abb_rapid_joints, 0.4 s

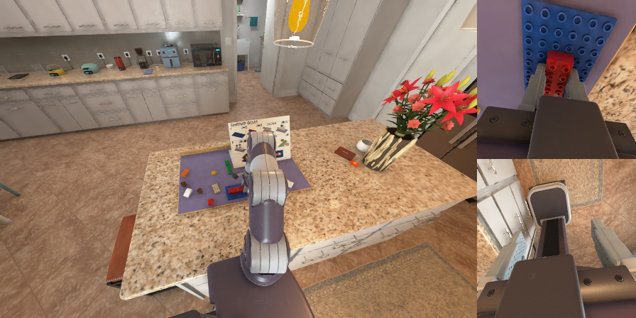R joints -15 1 6 125 0 48 15, 330 -114 1221, 0 0 -100, 0 -100 0, 94. L joints 75 45 31 77 -20 30 -59, 130 606 958, -17 1 -98, -2 -100 -1, 31. Torso joints 864. Base. Head 76 45. Camera -40 82 1743, 17 69 -71, 97 -24 0
T_ROB_R: MoveAbsJ [-15.1,0.7,6.2,125.2,0.0,48.0,15.1], vmax, fine, tool0;
T_ROB_R: g_MoveTo 94.0;
T_ROB_L: MoveAbsJ [75.3,44.7,31.4,77.1,-19.8,30.1,-58.7], vmax, fine, tool0;
T_ROB_L: g_MoveTo 30.6;
Set_torso [864.3];
Set_base [0.0,0.0,0.0];
Set_head [76.0,44.7];

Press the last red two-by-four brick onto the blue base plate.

T_ROB_R: MoveAbsJ [-15.1,0.7,6.3,125.2,0.0,47.9,15.1], vmax, fine, tool0;
T_ROB_L: MoveAbsJ [75.3,44.8,31.4,77.0,-19.8,30.2,-58.8], vmax, fine, tool0;
T_ROB_L: g_MoveTo 41.6;
Set_base [0.0,0.1,0.0];
